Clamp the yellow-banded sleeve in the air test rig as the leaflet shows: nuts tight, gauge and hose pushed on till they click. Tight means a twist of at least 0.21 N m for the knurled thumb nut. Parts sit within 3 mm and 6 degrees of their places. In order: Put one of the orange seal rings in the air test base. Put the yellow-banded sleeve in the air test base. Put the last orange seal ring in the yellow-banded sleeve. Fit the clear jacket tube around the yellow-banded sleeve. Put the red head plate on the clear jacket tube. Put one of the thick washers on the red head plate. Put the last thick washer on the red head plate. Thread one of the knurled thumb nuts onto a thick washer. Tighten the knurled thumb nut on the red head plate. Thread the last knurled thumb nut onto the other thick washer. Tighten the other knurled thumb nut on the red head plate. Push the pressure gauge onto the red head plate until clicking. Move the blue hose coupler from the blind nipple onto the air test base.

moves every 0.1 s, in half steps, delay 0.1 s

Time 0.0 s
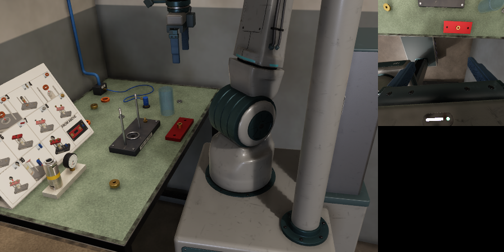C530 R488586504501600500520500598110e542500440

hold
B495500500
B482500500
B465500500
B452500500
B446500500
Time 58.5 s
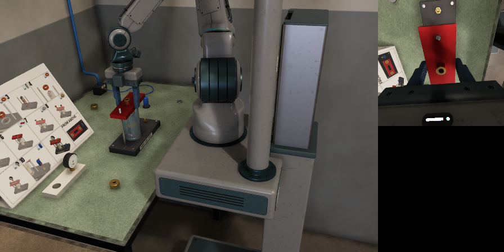C530 R441632514501600500595500469057e508516526

hold
hold
R500500500
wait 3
R500502500
hold
R500504500
R500506500
R500510500
R500514500
R500498500
hold
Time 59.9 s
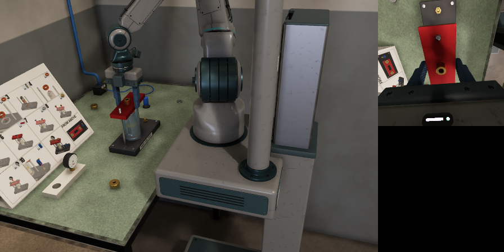C530 R441632514500600500595500469057e508516526

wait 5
R500500500
hold
hold
hold
hold
R500502500
hold
R500506500
R500508500
R500512500
R500498500
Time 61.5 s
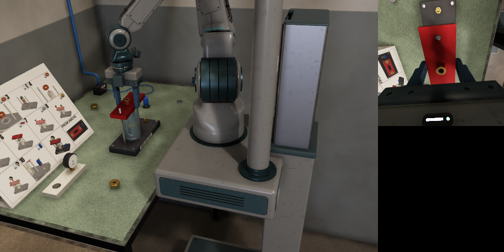C530 R441632514500600500595500469057e508516526

hold
hold
hold
hold
hold
R500496500497500503500
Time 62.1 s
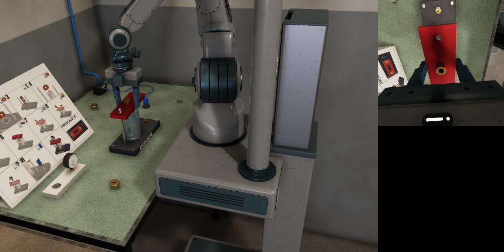C530 R441632514500600500595500469057e508516526

R500492500492500503500
R500490500490500505500
R500490500492500503500
R500492500493500502500
R500492500493500502500
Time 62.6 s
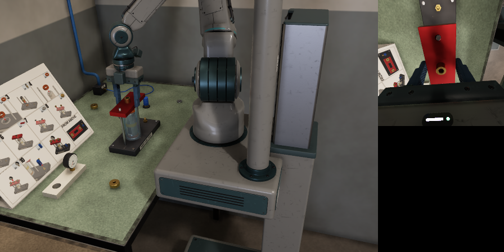C530 R441630514498600495595500469057e512518528

hold
hold
R501498498
hold
hold
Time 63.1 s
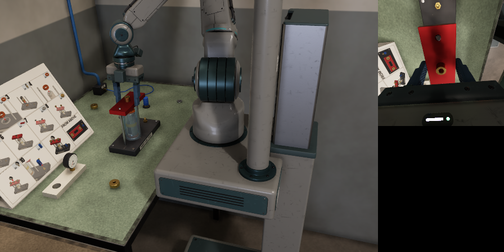C530 R441630514497600492595500469057e514519529

R500500500
R501500498500502500500
R501500498
hold
hold
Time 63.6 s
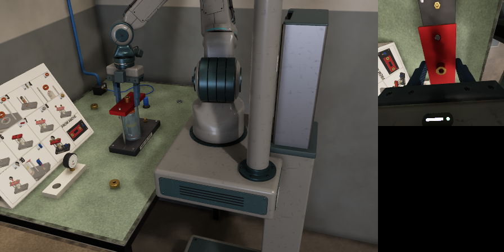C530 R441630514497600492595500468057e514519529

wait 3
R500500500
hold
R500500500500498500500
hold
hold
R500500500
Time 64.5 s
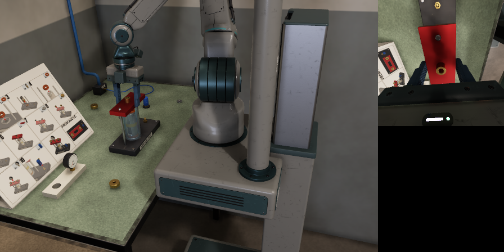C530 R441630514497600492595500469057e513519529

hold
R500500500
R500502500
R500504500
R500506500
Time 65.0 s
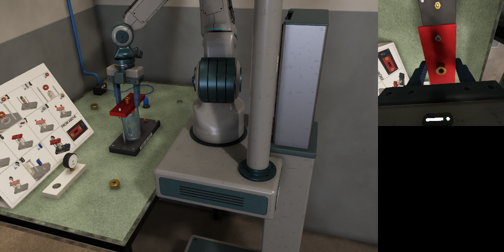C530 R441631514497600492595500469057e513519530

R500508500
R502510501
R500508500
R500506500
R501504498
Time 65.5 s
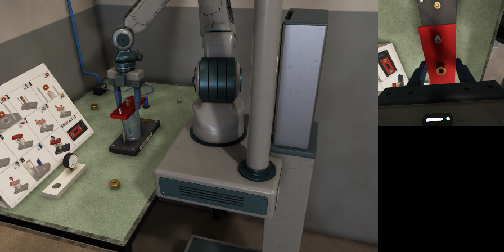C530 R441634514497600492595500469057e512520531

hold
R500498500
hold
hold
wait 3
R500500500500500500514
